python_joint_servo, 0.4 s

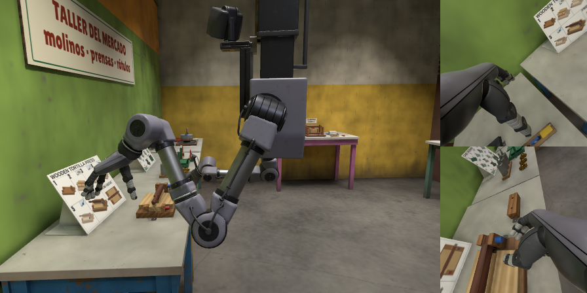R joints -12 24 106 -7 -49 132, 498 -431 103, 82 31 -47, 12 -91 -40, 43, tips 15 19 124, 23 78 125, 5 75 125, -11 40 66, -27 38 59. L joints 21 16 135 18 -115 13, 464 308 302, 3 -1 -100, -100 0 -3, 96, tips 15 12 123, 26 -106 124, 5 -106 125, -16 -106 122, -40 -102 103. Torso joints 518. Base. Camera 57 1019 566, 14 -98 -17, -99 -14 -1
right.servo_j([-0.211, 0.416, 1.855, -0.123, -0.852, 2.306])
right.gripper.move(0.043)
right.move_thumb(0.015, 0.019, 0.124)
right.move_index(0.023, 0.078, 0.125)
right.move_middle(0.005, 0.075, 0.125)
right.move_ring(-0.011, 0.040, 0.066)
right.move_little(-0.027, 0.038, 0.059)
left.servo_j([0.364, 0.282, 2.360, 0.307, -2.011, 0.228])
left.gripper.move(0.096)
left.move_thumb(0.015, 0.012, 0.123)
left.move_index(0.026, -0.106, 0.124)
left.move_middle(0.005, -0.106, 0.125)
left.move_ring(-0.016, -0.106, 0.122)
left.move_little(-0.040, -0.102, 0.103)
torso.move(0.518)
base.move(0.000, 0.000, 0.000)

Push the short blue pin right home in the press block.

right.servo_j([-0.399, 0.737, 2.068, 0.010, -0.856, 2.280])
right.gripper.move(0.072)
right.move_thumb(0.015, 0.003, 0.124)
right.move_index(0.025, 0.090, 0.125)
right.move_middle(0.005, 0.090, 0.125)
right.move_ring(-0.012, 0.040, 0.066)
right.move_little(-0.028, 0.038, 0.059)
left.servo_j([0.364, 0.278, 2.360, 0.301, -2.012, 0.225])
left.move_index(0.026, -0.105, 0.124)
